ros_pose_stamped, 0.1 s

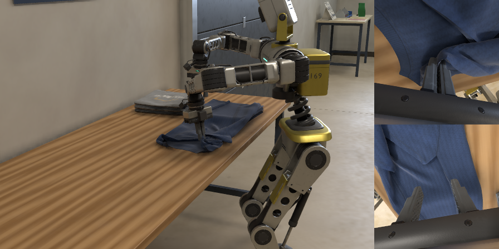R 357 -218 972, 0 0 -100, 84 -54 0, 48. L 369 20 843, -15 8 -99, -88 -46 10, 3. Base. Camera 499 1877 1457, -4 -96 -29, -100 4 -1
right_pose: {position: {x: 0.3572, y: -0.2184, z: 0.9716}, orientation: {x: 0.879, y: 0.477, z: 0.000, w: 0.000}}
right_gripper: {position: 0.0482}
left_pose: {position: {x: 0.3686, y: 0.0201, z: 0.8431}, orientation: {x: 0.851, y: -0.518, z: -0.083, w: 0.006}}
left_gripper: {position: 0.0028}
base: {forward: 0.0000, left: 0.0000, turn_left: 0.000}

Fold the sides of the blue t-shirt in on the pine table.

right_pose: {position: {x: 0.3545, y: -0.2215, z: 0.9726}, orientation: {x: 0.877, y: 0.481, z: 0.000, w: 0.000}}
left_pose: {position: {x: 0.3686, y: 0.0201, z: 0.8391}, orientation: {x: 0.852, y: -0.518, z: -0.083, w: 0.006}}
left_gripper: {position: 0.0278}
